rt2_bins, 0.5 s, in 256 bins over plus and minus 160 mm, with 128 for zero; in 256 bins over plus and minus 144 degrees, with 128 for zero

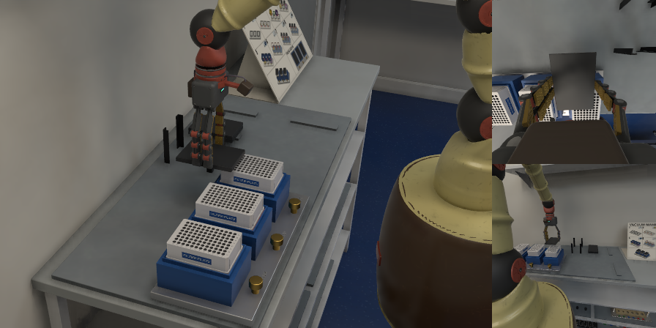R 600 -55 1032, -1 3 -100, -25 -97 -2, 89. Base. Camera 443 1133 1752, 5 -84 -53, -100 -8 3

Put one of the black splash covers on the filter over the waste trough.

0 120 221 129 128 128 128 95 128 128 128
